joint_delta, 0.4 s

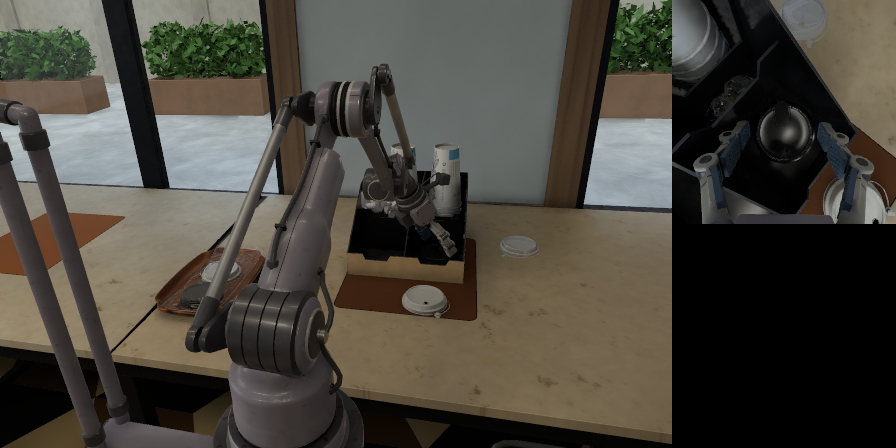R joints 4 59 131 -24 70 -129, 659 -132 61, 32 -40 -86, -77 -63 1, 85. Camera -378 -170 593, 88 24 -42, 24 -97 -5

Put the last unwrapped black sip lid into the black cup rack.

R500400417498497502500
